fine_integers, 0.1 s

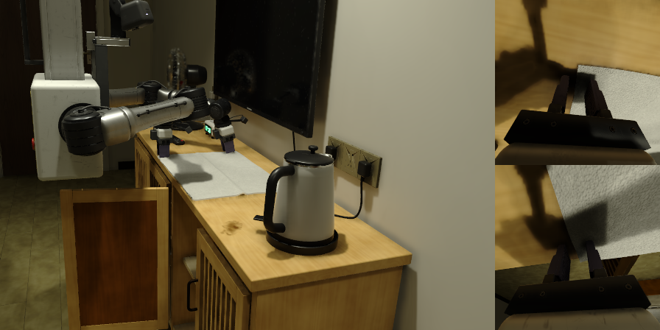R 350 245 795, 0 -1 -100, 0 -100 1, 30. L 625 251 799, 25 0 -97, 0 -100 0, 30. Base. Camera -22 -1497 1285, 37 88 -28, 93 -37 5
34959,24521,79507,31348,-26,-11,2952,62485,25120,79870,31115,-70,4029,2956,0,0,0

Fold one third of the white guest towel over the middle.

34906,24454,79311,31365,-12,-5,2157,62503,25116,79577,31130,69,4037,2157,3,-1,-1
